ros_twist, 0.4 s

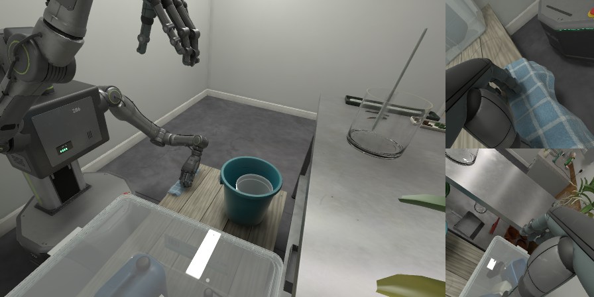R 703 -93 842, 0 0 -100, 100 0 0, 114, tips 18 -13 147, 25 124 148, 5 125 149, -15 125 145, -33 123 122. L 490 361 17, 0 -1 -100, 4 100 -1, 92, tips 20 1 148, 25 -108 149, 6 -110 149, -15 -104 145, -33 -107 130. Camera 1016 -545 950, -28 79 -55, 92 38 8

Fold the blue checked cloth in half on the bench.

right_twist: {linear: {x: 0.000, y: 0.000, z: 0.000}, angular: {x: 0.00, y: 0.00, z: 0.00}}
right_gripper: {position: 0.114}
right_thumb: {thumb_x: 0.000, thumb_y: 0.000, thumb_z: 0.000}
right_index: {index_x: 0.000, index_y: 0.000, index_z: 0.000}
right_middle: {middle_x: 0.000, middle_y: 0.000, middle_z: 0.000}
right_ring: {ring_x: 0.000, ring_y: 0.000, ring_z: 0.000}
right_little: {little_x: 0.000, little_y: 0.000, little_z: 0.000}
left_twist: {linear: {x: 0.135, y: -0.048, z: 0.000}, angular: {x: 0.00, y: 0.00, z: 0.00}}
left_gripper: {position: 0.091}
left_thumb: {thumb_x: 0.000, thumb_y: 0.000, thumb_z: 0.000}
left_index: {index_x: 0.000, index_y: 0.000, index_z: 0.000}
left_middle: {middle_x: 0.000, middle_y: 0.000, middle_z: 0.000}
left_ring: {ring_x: 0.000, ring_y: 0.000, ring_z: 0.000}
left_little: {little_x: 0.000, little_y: 0.003, little_z: 0.000}
